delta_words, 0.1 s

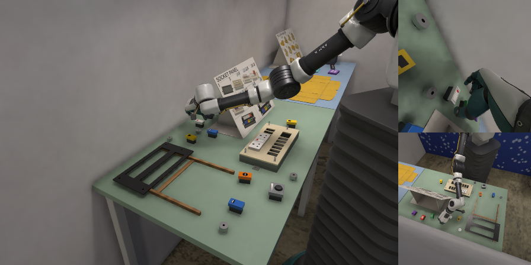R -27 541 1137, 31 82 49, -85 0 53, 41, tips 15 8 124, 15 85 126, 6 44 74, -10 40 66, -21 39 60. Base. Camera 599, -2 48 87, 100 4 0

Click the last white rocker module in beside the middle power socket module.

R down 2 away 1 tipaway 0 close 1t500500500i500500500m500500500r500500500l500500500 B500500500
